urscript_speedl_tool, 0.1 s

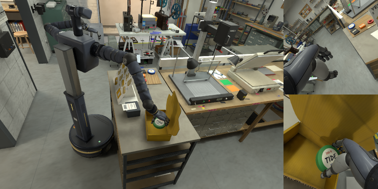R 197 883 769, 0 100 0, 100 0 6, 89, tips 15 -6 125, 21 97 125, 4 99 125, -13 94 122, -28 92 108. L -449 660 1711, 16 99 6, -93 17 -32, 44, tips 15 -17 124, 21 -76 125, 4 -76 125, -13 -76 121, -28 -79 110. Base. Camera 1860, 5 63 77, 100 -8 0

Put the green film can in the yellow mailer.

speedl(in_tool([-0.003, -0.002, 0.007, 0.00, 0.00, 0.00]), a=5) # right
rq_move(58) # right
set_thumb([0.000, 0.000, 0.000]) # right
set_index([0.000, 0.000, 0.000]) # right
set_middle([0.000, 0.000, 0.000]) # right
set_ring([0.000, 0.000, 0.000]) # right
set_little([0.000, 0.000, 0.000]) # right
speedl(in_tool([0.000, 0.000, 0.000, 0.00, 0.00, 0.00]), a=5) # left
rq_move(140) # left
set_thumb([0.000, 0.000, 0.000]) # left
set_index([0.000, 0.000, 0.000]) # left
set_middle([0.000, 0.000, 0.000]) # left
set_ring([0.000, 0.000, 0.000]) # left
set_little([0.000, 0.000, 0.000]) # left
set_base([0.000, 0.000, 0.00])
